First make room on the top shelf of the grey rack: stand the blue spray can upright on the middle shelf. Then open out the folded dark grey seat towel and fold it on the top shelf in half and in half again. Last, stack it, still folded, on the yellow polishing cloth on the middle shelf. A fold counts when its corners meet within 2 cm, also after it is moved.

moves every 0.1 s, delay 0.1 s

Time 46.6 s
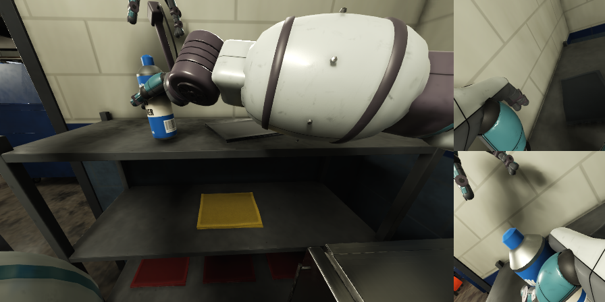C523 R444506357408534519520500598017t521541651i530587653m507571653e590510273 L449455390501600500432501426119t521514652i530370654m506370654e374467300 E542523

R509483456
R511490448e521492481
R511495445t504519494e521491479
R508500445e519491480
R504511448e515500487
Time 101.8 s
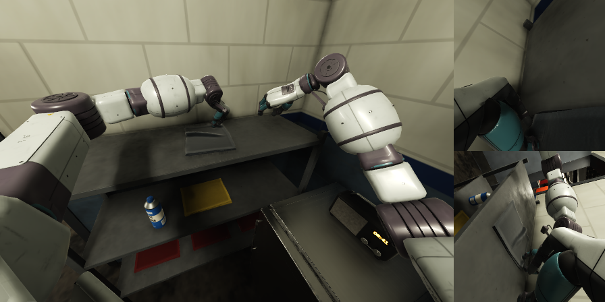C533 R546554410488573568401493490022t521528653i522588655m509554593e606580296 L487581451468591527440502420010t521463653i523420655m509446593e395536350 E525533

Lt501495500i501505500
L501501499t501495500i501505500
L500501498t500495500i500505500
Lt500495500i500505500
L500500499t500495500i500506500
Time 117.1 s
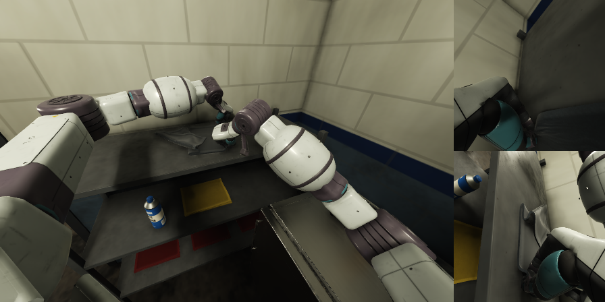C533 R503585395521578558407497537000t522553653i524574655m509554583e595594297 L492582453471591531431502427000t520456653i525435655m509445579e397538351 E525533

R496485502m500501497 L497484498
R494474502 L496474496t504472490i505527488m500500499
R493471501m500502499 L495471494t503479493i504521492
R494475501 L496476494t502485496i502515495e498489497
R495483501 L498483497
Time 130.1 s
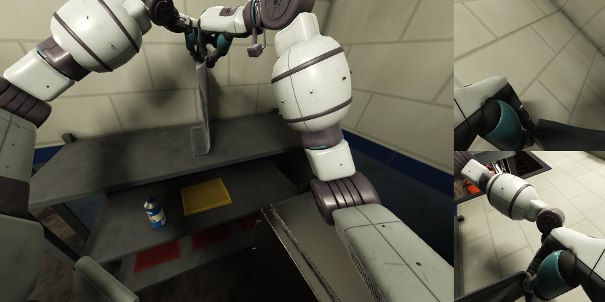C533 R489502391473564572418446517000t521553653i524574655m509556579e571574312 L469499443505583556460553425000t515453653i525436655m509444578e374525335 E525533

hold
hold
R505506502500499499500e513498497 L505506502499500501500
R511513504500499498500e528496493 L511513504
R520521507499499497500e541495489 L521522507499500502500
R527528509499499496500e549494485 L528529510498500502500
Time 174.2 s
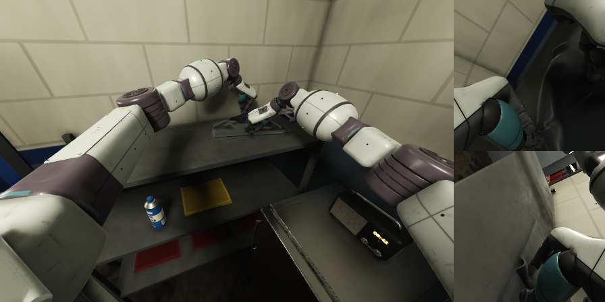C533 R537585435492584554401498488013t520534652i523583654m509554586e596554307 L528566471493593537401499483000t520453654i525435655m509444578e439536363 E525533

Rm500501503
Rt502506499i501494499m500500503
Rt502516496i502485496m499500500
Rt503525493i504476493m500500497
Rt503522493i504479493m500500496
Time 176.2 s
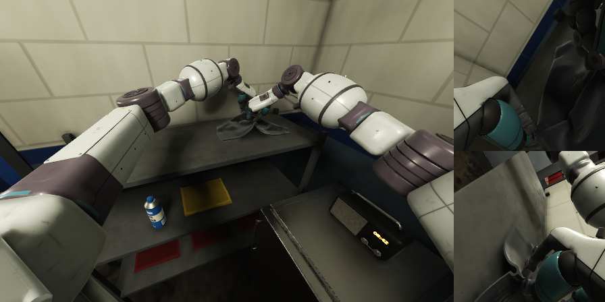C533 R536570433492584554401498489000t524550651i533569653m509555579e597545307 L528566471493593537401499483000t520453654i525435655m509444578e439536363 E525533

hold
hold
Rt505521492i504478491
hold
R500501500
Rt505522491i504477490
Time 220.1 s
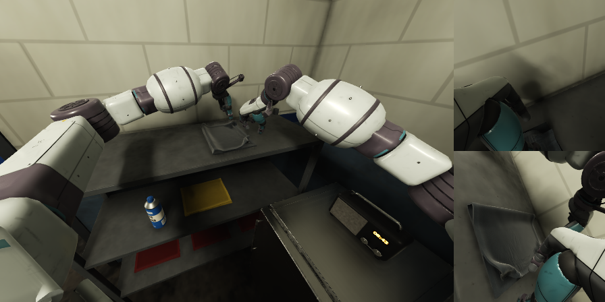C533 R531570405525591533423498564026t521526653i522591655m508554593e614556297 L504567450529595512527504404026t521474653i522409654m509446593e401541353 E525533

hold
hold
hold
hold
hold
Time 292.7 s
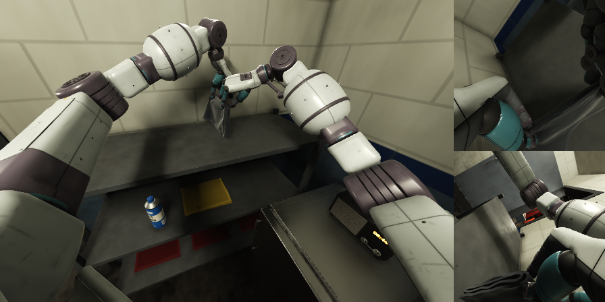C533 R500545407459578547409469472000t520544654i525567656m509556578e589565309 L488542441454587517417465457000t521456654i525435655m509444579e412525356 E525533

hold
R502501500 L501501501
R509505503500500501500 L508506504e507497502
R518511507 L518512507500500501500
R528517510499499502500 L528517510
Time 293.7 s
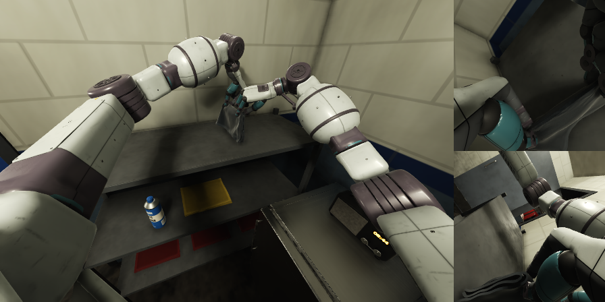C533 R518556414455577545411465471000t520544654i525567656m509556578e594570305 L506554448453587516418463457000t521457654i525435655m509444579e428528360 E525533

R535526512499499502500 L534527511e536506505
R533526513 L533527511
R531527512499500502500 L531528511
R528527511 L528528510500500501500
R524524509500500501500 L524524508
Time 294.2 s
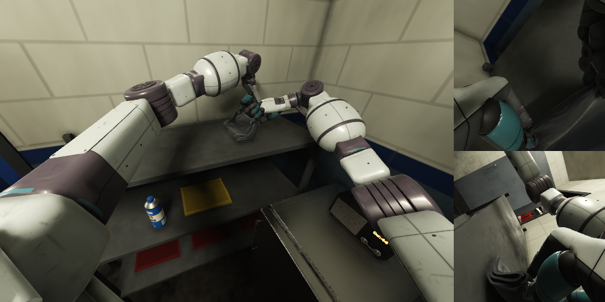C533 R536570420450575544413460470000t520544654i525567656m509556578e594572305 L524567454452586515418462457000t521456654i525435655m509444579e448532363 E525533

R520517507 L520519507
R516515506 L516515505
R513512505 L513513504
R508507503 L508508503
hold
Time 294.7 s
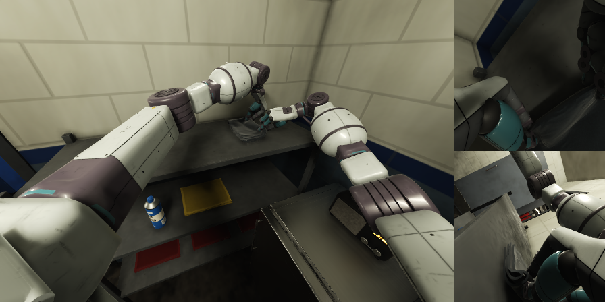C533 R547579424449574544414459470000t520544654i525567656m509556578e593572306 L535577458451586515419461457000t521456654i525435655m509444579e461536363 E525533

R499501500
hold
hold
R500500500
hold
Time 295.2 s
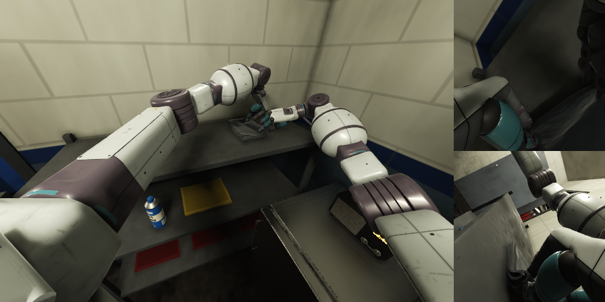C533 R548580424450574544414459470000t520544654i525567656m509556578e593572306 L536578458451586516419461457000t521456654i525435655m509444579e462536363 E525533

hold
R500500500t504527490i505471487m500500501 Lt503473490i505527488m500500501
R501500500500501499500t502513495i501490496m500499506 Lt502488495i502510495m500501506
Rt501497499i499507499m500500507 Lt501505499i499489500m500501511
R502501500499501499500t501491500i498516500m500498510 Lt500511500i498486499m499499509
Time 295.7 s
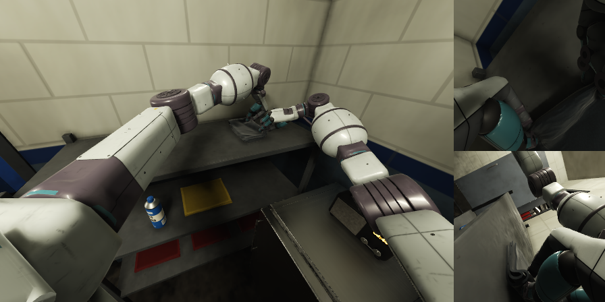C533 R548580425451575544413460471000t520544653i524569656m509555582e594572305 L535578458451586516419461457000t521457653i525433655m509445582e462536363 E525533

R503501501499501499500t502490501i499514499m500499509 L501500500t501512500i498482499m499500508
R505501502500502499500t502491501i499510499m500499505 L501499500t500509501m500500503
R505501502500502499500t501497500i500501499m500500503 L501498500t500503500i499495500m500500502
R506501501t500500499m500501502 Lm500501501
R506500501500501499500 L501499500t500496500i499498501
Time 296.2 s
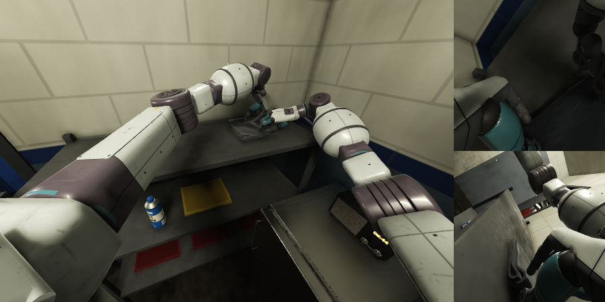C533 R550581425453576545412461473014t522533653i523583655m509554592e594572305 L536578458451586516419461457018t521469653i523415654m508445592e462536363 E525533

R506500501500501498500t499501500i500499500 L501499501t500492499i500501500m500501500
R505500501499502498500 Lt501490499i501505499m500500496
R504499502 L501499501t501491498i501507498
R503500501500501499500e504496499 Lt500496499i500504499m500500496
R502500501500501499500 Li499500500m500500496
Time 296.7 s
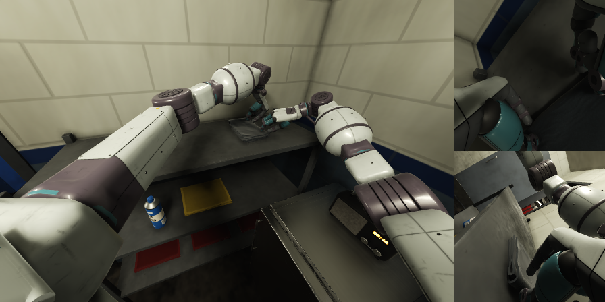C533 R553581426456577545410463476013t521535653i523582655m509555593e595570305 L536577458451586516419461457004t522458652i523420653m508446589e463536362 E525533

R502499500500501499500 Lt499502501i499497501m500500496
Lt500503501
L500500500t500509501i500497501m500500507
Lt500508501
hold
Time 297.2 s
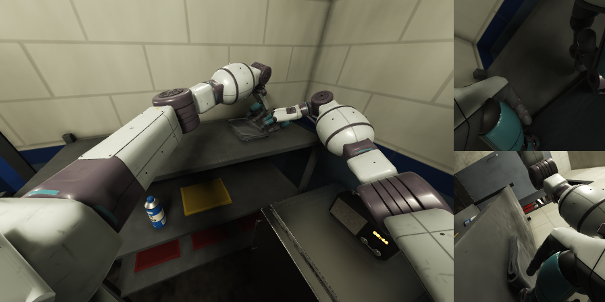C533 R553581426457578546410464477013t521535653i523582655m509555593e597570304 L536577459451586516419461457011t522463653i523417655m509446589e463536362 E525533

R500500499500502497500 L500497500
R500500498499504493500 L500494500
R501501496499505492500 L500490499
R502502496499505493500 L500489499
R502504498499503495500 L500488500
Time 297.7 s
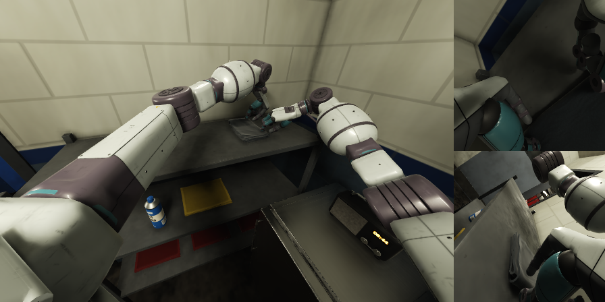C533 R554581425467582547406472482013t521535653i523582655m509555593e600570303 L536574458451586516419461457015t521467653i523416655m509446592e464535362 E525533

R502503500 L501488501
R502502501 L501489501
R503502501 L501491500e501492499
R503500502 L500493500e500493499
R504499501
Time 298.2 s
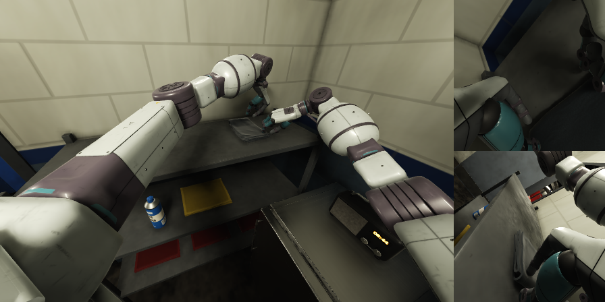C533 R555583425470583547405475484013t521535653i523582655m509555593e601571302 L536568458451586516419461457015t521467653i523416655m509446592e465531361 E525533

R503499501 L500499500
R503500501 L500500500
R503500502
hold
hold
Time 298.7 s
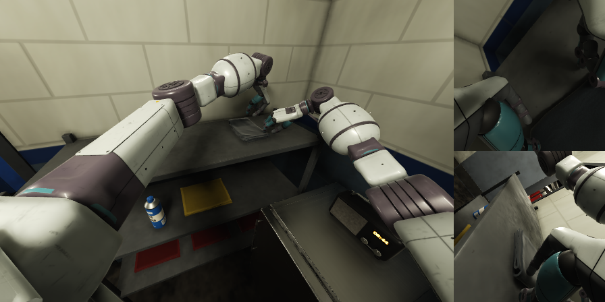C533 R557582426470583547405475484013t521535653i523582655m509555593e601570302 L536568458451586516419461457015t521467653i523416655m509446592e465531361 E525533

hold
hold
L497499493501501497500t500502500i499499500
L494498484503503493500t500506500i499495500
R499500500 L488496474504504489500t500509500i499492500
L485495466504505486500t500511500i499490500
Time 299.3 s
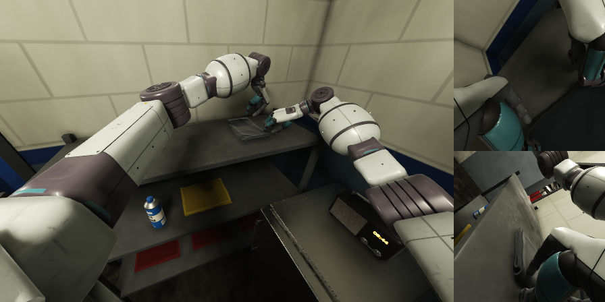C533 R557583426470583547405475484013t521535653i523582655m509555593e600570302 L535567454457588520415468458020t521470653i522413655m509446592e456532362 E525533

R499499499 L484495462505506484500t500510500i499490500e424515495
L485495460505506483500t500507500e427516490
L486497460504506483500e432518486
L486499460504506483500
L486503462504506484500
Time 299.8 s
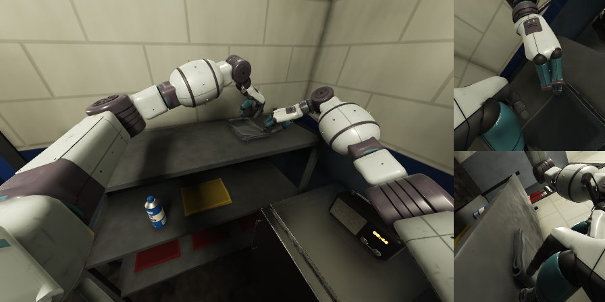C533 R557582426470583547405475484013t521535653i523582655m509555593e601569303 L529565435485593532406497466037t521482653i521402655m509446592e419540360 E525533

L486505463504506483500
L487507464504507483500
L487509465505507484500
L490510470505506485500e457514475
L492511476504505487500
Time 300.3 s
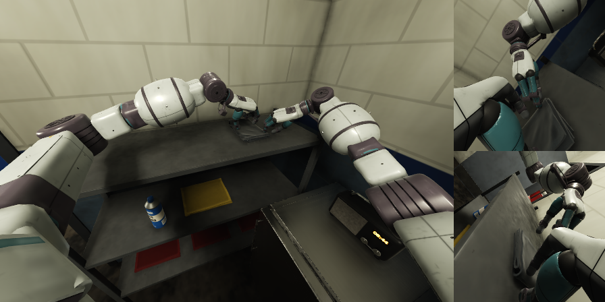C533 R557582426470583547405475484013t521535653i523582655m509555593e601570302 L524568417516590541406527478038t521482653i521402655m509446592e391551348 E525533

L496515483502504491500
L499518490
L502521496
R501501501 L503520499
L502512500
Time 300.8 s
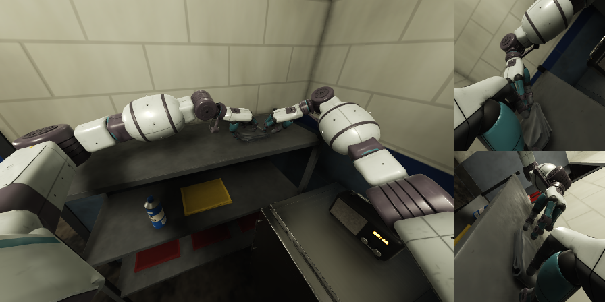C533 R557582426470583547405475484013t521535653i523582655m509555593e601570302 L523577410527586543409537483038t521482653i521402655m509446592e380556341 E525533

hold
hold
hold
L503502502
L507503503
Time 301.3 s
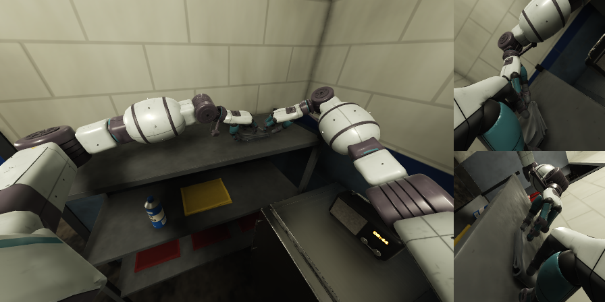C533 R557582426470583547405475484013t521535653i523582655m509555593e601570303 L524579410527586543409538483038t521482653i521402655m509446592e380557341 E525533

L508503503
L506502502
L506502502500500499500
L506502502
L506502503t502500500
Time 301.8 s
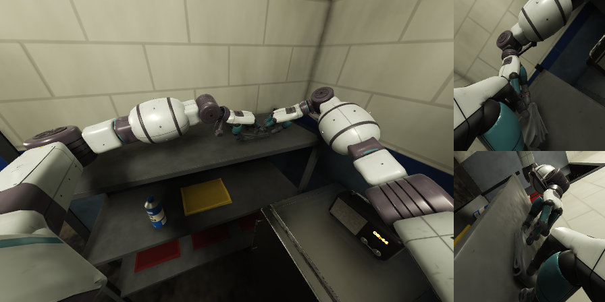C533 R557582426470583547405475484013t521535653i523582655m509555593e601570303 L527579412528586543409538483038t520482653i521402655m509446592e383558343 E525533

L506502503
L506502503t503501500
L505502502
L504502501
Lt503500501
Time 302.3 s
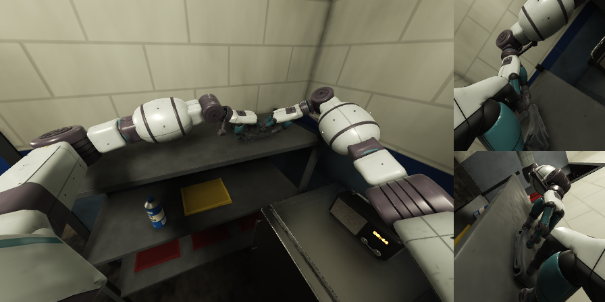C533 R557582426470583547405475484013t521535653i523582655m509555593e601570303 L529579413527586543409538483038t520482653i521402655m509446592e385558345 E525533

hold
hold
R497499500
R494498499
R494499499 Lt504500500
R496502500
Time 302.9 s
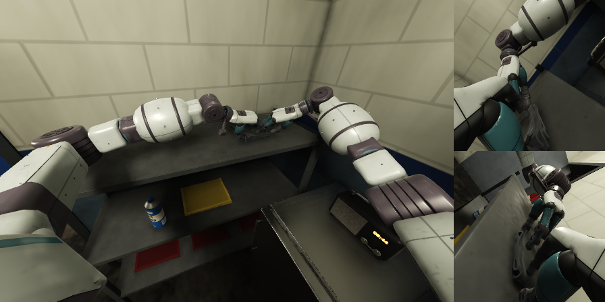C533 R556582426470583547405475484013t521535653i523582655m509555593e601570303 L529579413527586543409538483038t520482654i521402655m509446592e386558345 E525533

R498504500
R500504500
hold
R501501501
Lt504500500
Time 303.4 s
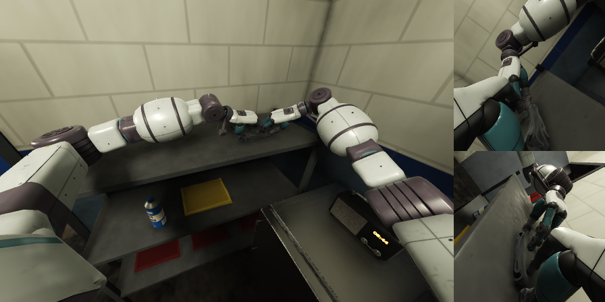C533 R555583425470583547405475484013t521535653i523582655m509555593e601571302 L529579413527586543409538483038t521482653i521402655m509446592e386558345 E525533

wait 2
R500502500 L501502500
R500503500
R502504501
R503502502
R503502502
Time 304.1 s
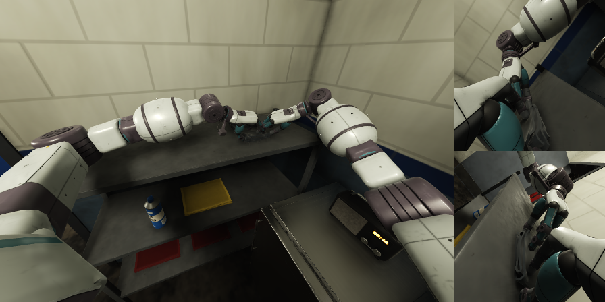C533 R555584425470583547405475484012t521535653i523582655m509555593e601571302 L530579413527586543409538483037t522482653i521402655m509446592e386558345 E525533

R503501502i500499500
R504501502t501498500
R504501502 Lt502501501
hold
R501501501t501498501
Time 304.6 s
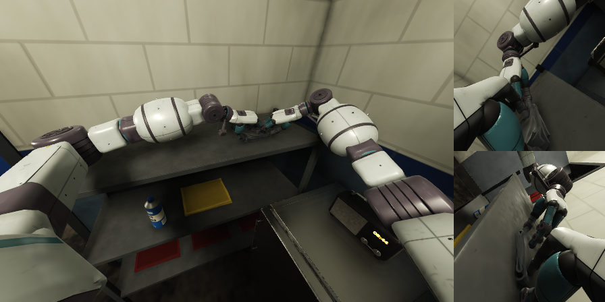C533 R557584426470583547405475484012t521536653i523582655m509555593e600571303 L530579413528586543409538483037t522482653i521402655m509446592e386558345 E525533

R501501501t501498501i499498500 Lt502502500
hold
R501501501t502497501 L500502501
R500496501i500498500 L497499499
R500491501 L493494498
R499487501 L487488496t501503500
R498485500t499501500i499500500 L483483494t498500500
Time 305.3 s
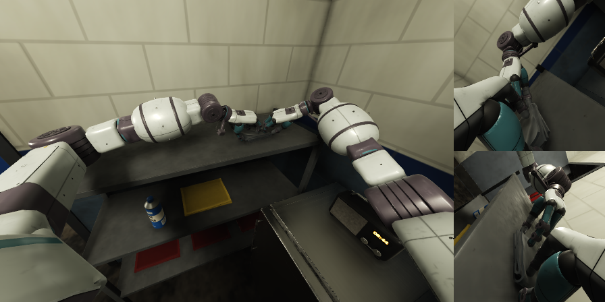C533 R557582426470583547405475484013t523534654i523580655m509555593e600570302 L528578412528586543409538483038t524483654i521402655m509446592e384558344 E525533

R498486499t499501499i500501500 L482483493
R498488500 L485485494
R499494501i500501500 L491492497
hold
hold
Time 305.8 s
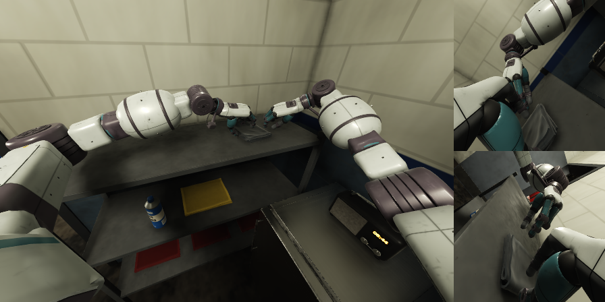C533 R556576426470583547405475484013t522534653i523581655m509555593e600566304 L521570409528586543409538483038t522483653i521402655m509446592e378555340 E525533

hold
R507497501500501500500 L504498504499499503500t500498500i500502500e509494507
R515495501500503499500e508493497 L509497507497497507500t499500500i500501500
R525495502500504499500e511491495 L517496511496495511500t500494499i501507499m500500499
R532495503500505499500e511492494 L523498514495494513500t500499500i500502500m500500501
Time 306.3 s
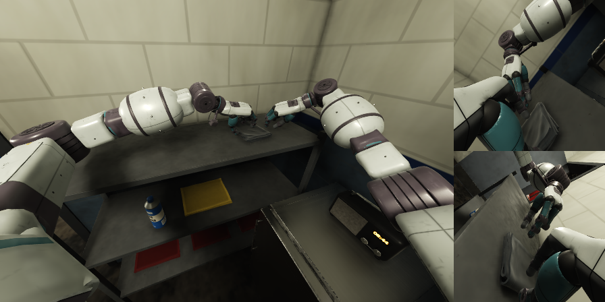C533 R559575427472583547404476486013t522534653i523581655m509555593e602565303 L522570411523588542408534480037t522482653i521403655m509446592e382553342 E525533

R536498504500506499500e511494494 L527502518495493514500t500499500i500501500m500500501
R535497504500507498500 L528506521496493513500t500492499i500507499m500500499
R533498504500507498500 L529511522497495511500t500499500i499500500m500499500
R530500503500506498500 L529516522497496509500i500499500m500500501
R524502503500505499500 L524516518498496507500t500503501m500500501
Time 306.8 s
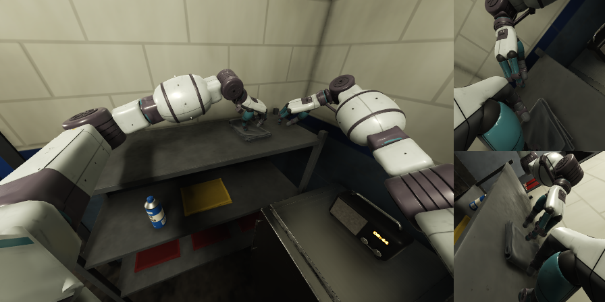C533 R577573428479584550403478497013t522534653i523581655m509555593e606561301 L534572420499594535406511469027t522476653i522410654m509446592e405548355 E525533

R517501502500503499500 L518511513499497504500t500501500
R509500501500502499500 L509505507500499502500
L502502502
hold
R499500499
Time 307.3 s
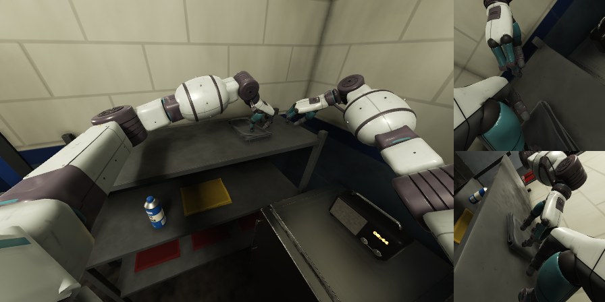C533 R585573429483584551402479502013t522534653i523581655m509555593e608559300 L542577426490594532406503465032t522478653i522406654m509446593e418548359 E525533

hold
L501502501
R501502501
L501501501
R500501500
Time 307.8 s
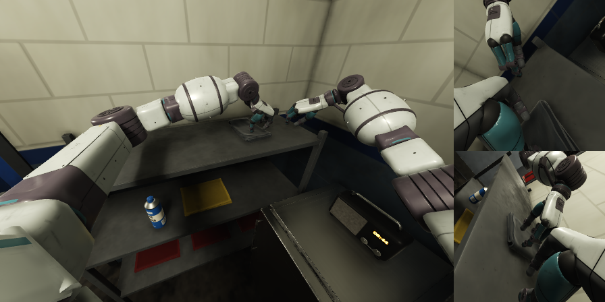C533 R585573429483584551402479502013t522534653i523581655m509555593e608560300 L542577426491594533406503465032t522478653i522406654m509446593e418548359 E525533

L500501500
hold
hold
R500500500 Lt500496500i500503500
Lt500497500i500502500
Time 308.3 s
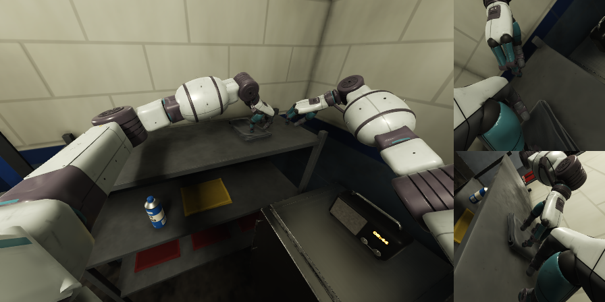C533 R585574429483584551402479502013t522534653i523581655m509555593e608560300 L542577426491594533406503465032t522478653i522406654m509446593e418549360 E525533

Lt500489499i501510499m500500497
Lt500498500i500501500m499500500
L500500500t500496500i500504500m499500500
Lt500503501i500498501m500500502
L501504500t500502500
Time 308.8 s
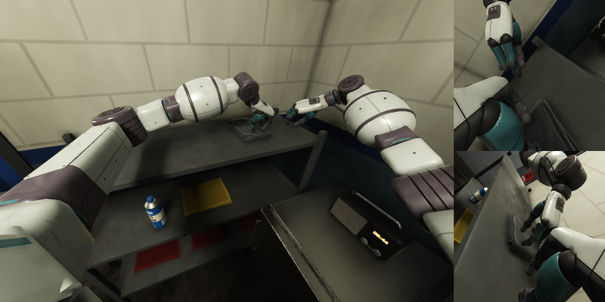C533 R585573429483584551402479502013t522534653i523581655m509555593e608560300 L542577426491594533406503465023t522472653i522411654m508446592e418549360 E525533

L502510501500500501500
L502511501
L501506500
Li499499500
hold
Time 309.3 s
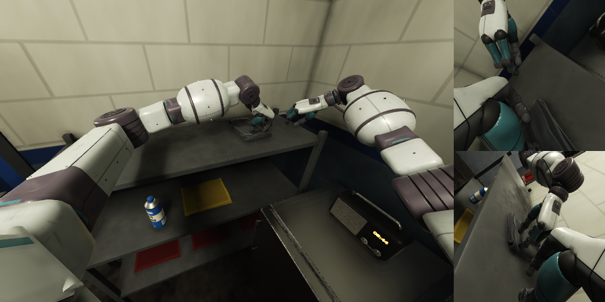C533 R585573429483584551402479502013t522534653i523581655m509555593e608560300 L542580426490594533406502465024t521473653i523411655m508446593e419550360 E525533

hold
L500503501
L500506501t501501501
L500506501
hold
L500504501
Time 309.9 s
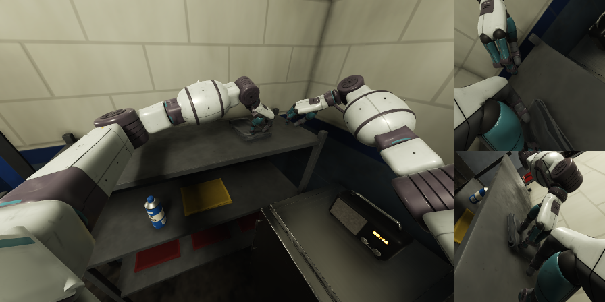C533 R585573429483584551402479502013t522534653i523581655m509555593e609560300 L543581426490594533406502465024t521473653i522411655m508446593e419550360 E525533

hold
Lt501502500
hold
hold
Li500498500
Lt502502501
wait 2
Lt501497500i500502500
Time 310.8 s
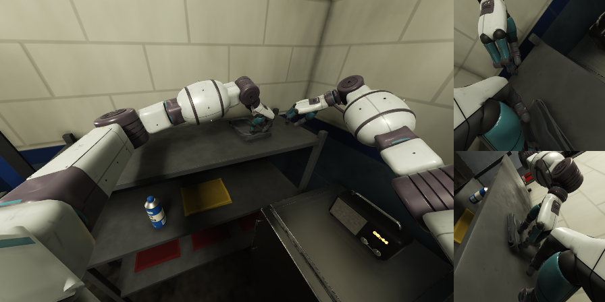C533 R585573429483584551402479502013t522534653i523581655m509555593e608560300 L542581426490594533406502465024t521473654i522411655m508446593e419550360 E525533

L500503501t500494500i500504500
hold
Lt501494500i501505500
Lt501494500
L500504500t501494500i500505500
Lt501494500i500505500
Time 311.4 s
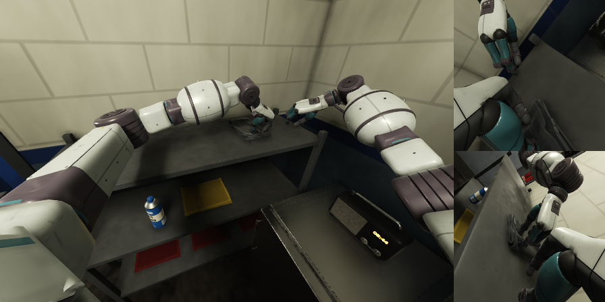C533 R585573429483584551402479502013t522534653i523581655m509555593e609560300 L542581426490594533406502465015t520466654i523415655m508446593e419550360 E525533

Lt502494499i501505500
Lt502494500i501506500
Lt502494500i501506500
Li501507500
L500504501t501493499i501507499
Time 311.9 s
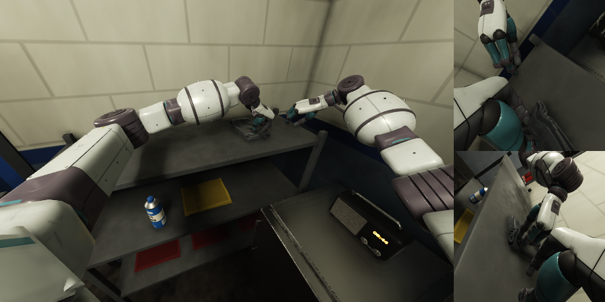C533 R585573429483584551402479502013t522534653i523581655m509555593e609560300 L543581426490594533406502465008t520461654i523420656m508446593e419550360 E525533

Lt501492499i501508499
Lt502491498i501509498m500500499
Lt503482494i503519494m500500496
Lt504472489i505528489
Lt504471489i505529489m500500496
